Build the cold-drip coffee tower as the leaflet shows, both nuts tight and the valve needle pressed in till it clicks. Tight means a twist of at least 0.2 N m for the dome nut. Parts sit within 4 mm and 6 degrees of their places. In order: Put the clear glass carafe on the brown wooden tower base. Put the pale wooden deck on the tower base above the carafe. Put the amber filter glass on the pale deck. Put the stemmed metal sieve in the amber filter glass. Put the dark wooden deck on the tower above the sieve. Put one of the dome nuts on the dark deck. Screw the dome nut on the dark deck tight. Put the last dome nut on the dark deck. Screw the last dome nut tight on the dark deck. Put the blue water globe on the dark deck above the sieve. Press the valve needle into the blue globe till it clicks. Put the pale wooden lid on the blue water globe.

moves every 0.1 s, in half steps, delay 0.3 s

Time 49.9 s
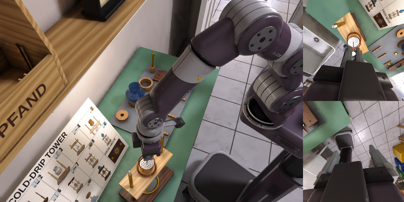C552 R611671486500600500568500574094e633554457 L498672333497600499482501598013e545562347

L504522502
L504510502
L503502500
hold
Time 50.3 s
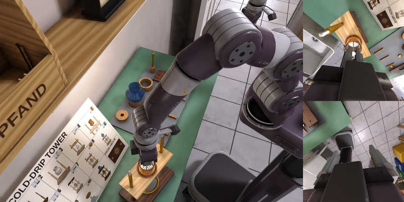C552 R611671486500600500568500574094e633554457 L497682333500600499482501598013e538569345

hold
L503500500500500500519
hold
hold
hold
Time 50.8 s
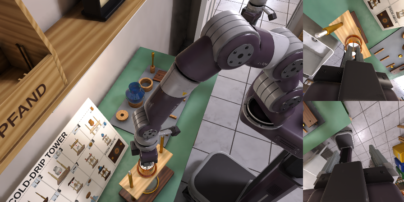C552 R611671486500600500568500574094e633554457 L497683333500600499482501598013e537570345

L503484500
L503462500
L502452516500502500500
L502458542500504500500
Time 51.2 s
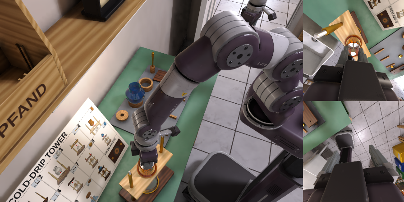C552 R611671486500600500568500574094e633554457 L497683333500600499482501598032e537570345

L502468567502508499540
L504480589502510499540
L508490603502512499540
L512498608503512498520
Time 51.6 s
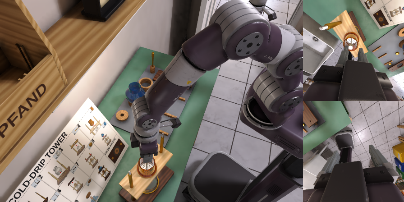C552 R611671486500600500568500574094e633554457 L497676335500600499483501599032e541565348

L518510606503512498500
L521518601502512499500
L527528598502514499500
L533538596502514499500
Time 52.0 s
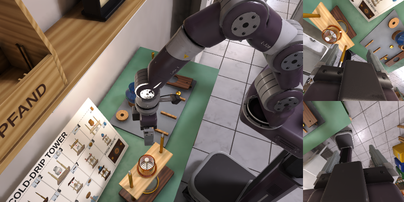C552 R611671486500600500568500574094e633554457 L498673359501600499492501600090e543562359

L538544593500514497500
L539548587500514497500
L539546587502514499500
L541540593502514499500
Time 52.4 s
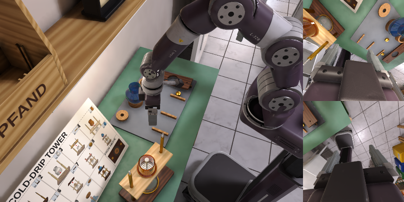C552 R611671486500600500568500574094e633554457 L503679381502600499502501600090e542565372

L541536593502514499500
L541538593502514499500
L541538593502514499500
L539540594502514499500
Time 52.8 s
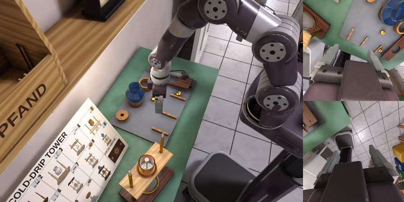C552 R611671486500600500568500574094e633554457 L511689400503600497513503599090e541571385

L538542593502514499500
L535542592499514498500
L535542592499512498500
L538544593502512499500
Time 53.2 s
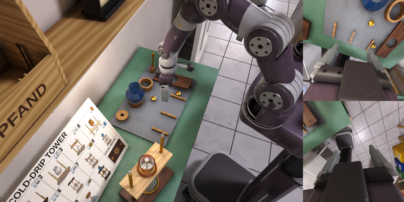C552 R611671486500600500568500574094e633554457 L519697421504600496523503597090e543579400

L541546593503514498500
L541544590505512496500
L540544583503510495500
L538544577505510493500
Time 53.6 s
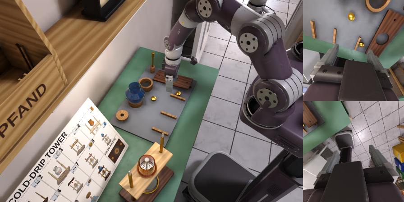C552 R611671486500600500568500574094e633554457 L526706439504600493532505595090e547591415

L530544560505508493500
L520540541503506495500
L512532521
L506524508
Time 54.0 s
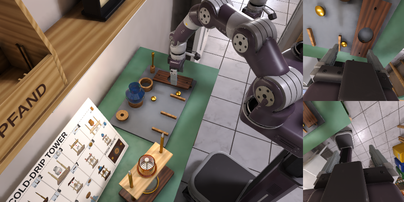C552 R611671486500600500568500574094e633554457 L535717460508600494541502591090e552606425

L502516499503500500500
L500510497
hold
hold
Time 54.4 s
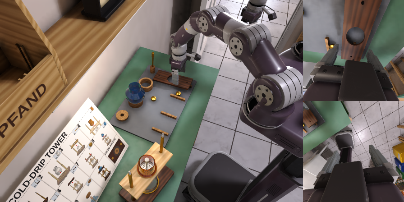C552 R611671486500600500568500574094e633554457 L538724467510599494543501590090e554615428

hold
L500500497
hold
hold
hold
